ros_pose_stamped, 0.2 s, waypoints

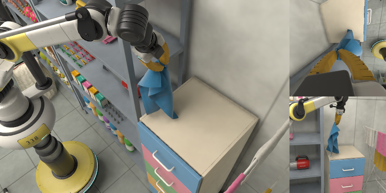R 580 496 1359, -8 44 -89, 0 -90 -44, 5. Camera 1016 84 1927, -51 37 -78, 67 74 -8
pose: {position: {x: 0.5799, y: 0.4959, z: 1.3590}, orientation: {x: -0.973, y: -0.009, z: 0.040, w: 0.228}}
gripper: {position: 0.0052}

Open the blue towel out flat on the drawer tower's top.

pose: {position: {x: 0.5696, y: 0.4944, z: 1.3692}, orientation: {x: -0.970, y: -0.013, z: 0.058, w: 0.234}}
gripper: {position: 0.0062}
